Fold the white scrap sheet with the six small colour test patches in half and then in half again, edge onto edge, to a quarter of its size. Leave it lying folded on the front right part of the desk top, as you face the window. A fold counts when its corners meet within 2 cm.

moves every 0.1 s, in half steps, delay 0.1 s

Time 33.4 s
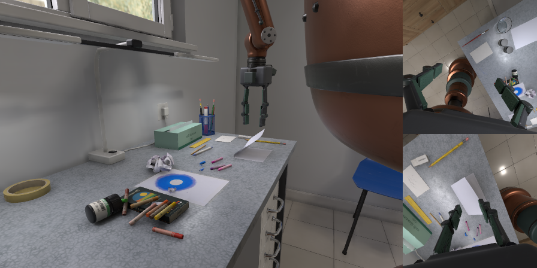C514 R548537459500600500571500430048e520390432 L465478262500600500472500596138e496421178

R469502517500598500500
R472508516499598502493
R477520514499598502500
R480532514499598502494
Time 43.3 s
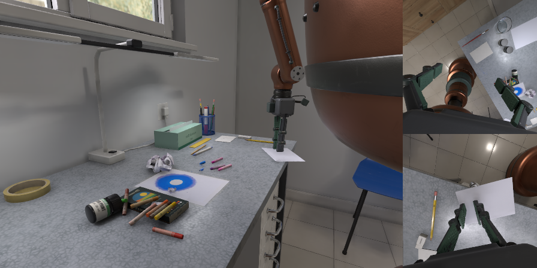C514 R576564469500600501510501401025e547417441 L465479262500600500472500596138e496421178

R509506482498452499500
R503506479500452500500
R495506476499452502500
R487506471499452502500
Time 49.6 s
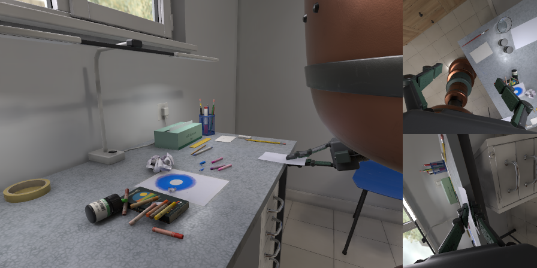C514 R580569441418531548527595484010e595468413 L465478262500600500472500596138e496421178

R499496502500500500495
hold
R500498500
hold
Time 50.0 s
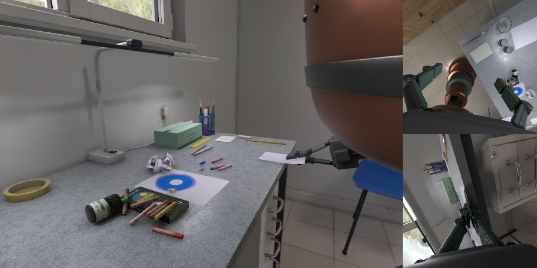C514 R580568441418531548527595484002e595467414 L465478262500600500472500596138e496421178

hold
hold
R495490504494498490500
R488478509487498478500
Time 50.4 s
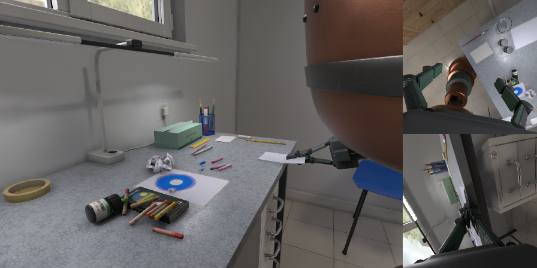C514 R580568441418531548527595484001e595467414 L465478262500600500472500596138e496421178

R478462517479498462500
R469452521472496449500
R461444523466496440500
R455442524464494436500
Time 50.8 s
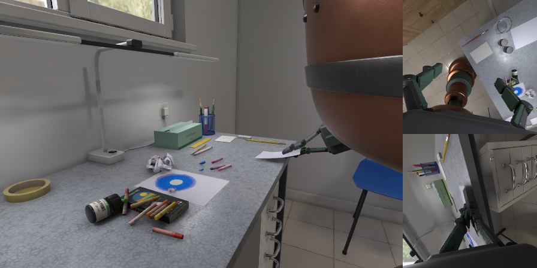C514 R576562444427553543546585474001e587452427 L465478262500600500472500596138e496421178

R452442525462496435500
R446442528462496435500
R439440531462498435500
R435438535465498435500
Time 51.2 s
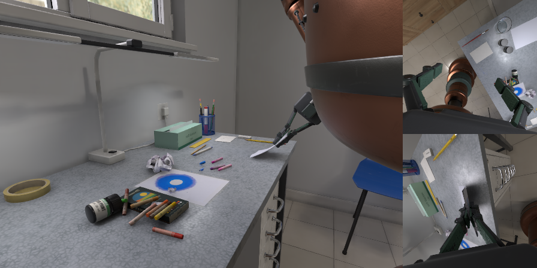C514 R568553448450582527572557460001e560425441 L465478262500600500472500596138e496421178

R431438538465500435500
R428440539465500435500
R440452534470500445500
R453466528476500455500
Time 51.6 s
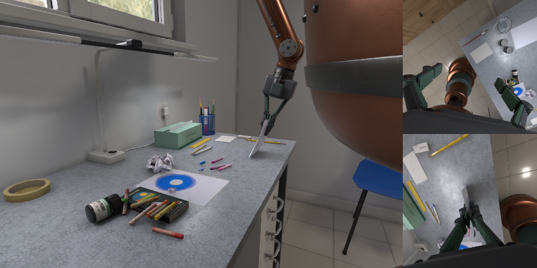C514 R556544453482598508586520453001e531402438 L465479262500600500472500596138e496421178

R465480523482500464500
R469486521483500469500
R472502520488500477500
R470524519496500488500
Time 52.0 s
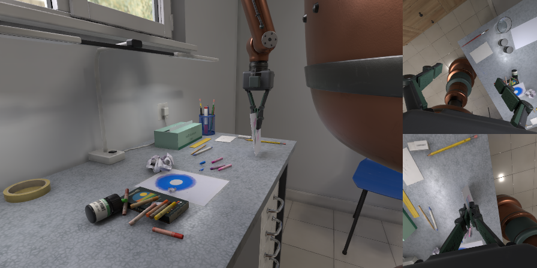C514 R550541457503600497588496452001e522393433 L465478262500600500472500596138e496421178

R472536516504500505500
R479534511509500520500
R489522507514500527500
R496516502518500529500
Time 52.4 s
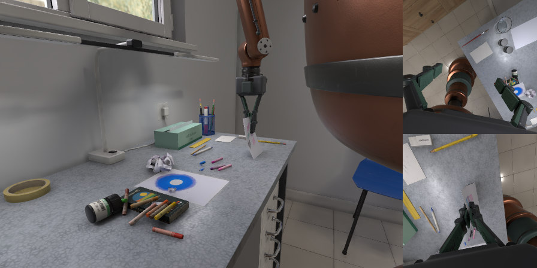C514 R546546460501600498588498452001e524395435 L465478262500600500472500596138e496421178

R496514502522500534500
R496520502527500544500
R497524505533500554500
R501530503536500561500
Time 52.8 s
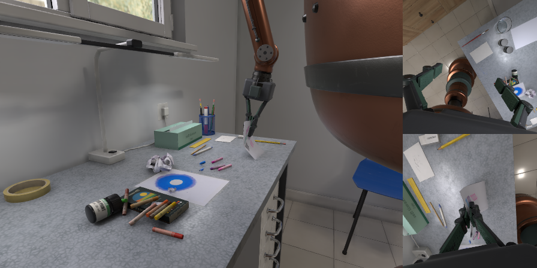C514 R545549460480598510586522453001e527400437 L465479262500600500472500596138e496421178

R504532500536500564500
R509534496537500566500
R511538493537502566500
R516542489536502568500
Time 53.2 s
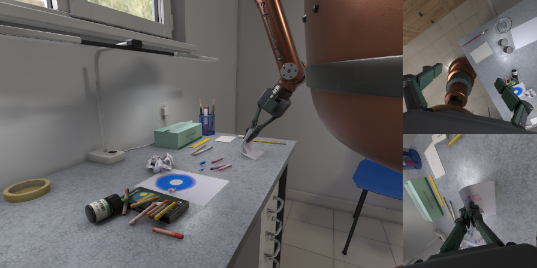C514 R545554460449581527572558461001e542415441 L465478262500600500472500596138e496421178

R517540487533502562500
R517534487527500549500
R512522488518500532500
R505512491509500517500
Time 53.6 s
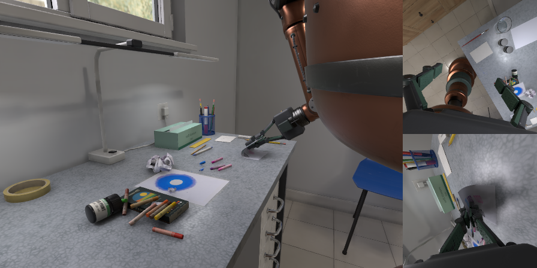C514 R548560459427555540548583474001e564438438 L465478262500600500472500596138e496421178

hold
R501502498
hold
hold
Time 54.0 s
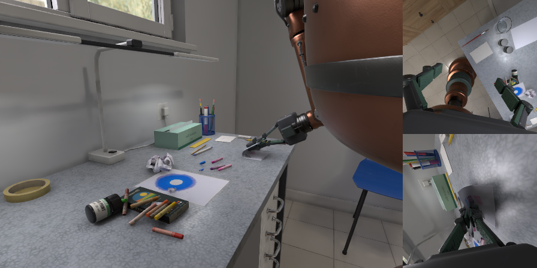C514 R548561458424550542544586476001e569444436 L465478262500600500472500596138e496421178

hold
R504500498502500504500
R508502495503500507500
R508506495503500507500
R505512496
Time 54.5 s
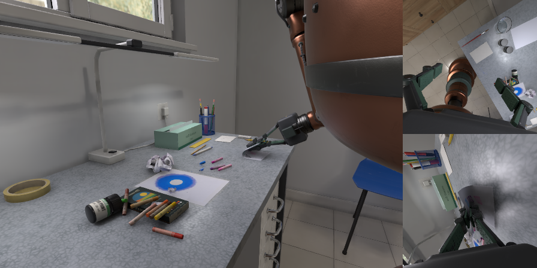C514 R549562458424549542543587476001e570445435 L465479262500600500472500596138e496421178

R502518497501500503500
R501520498
R500516500
R500512500500500500510
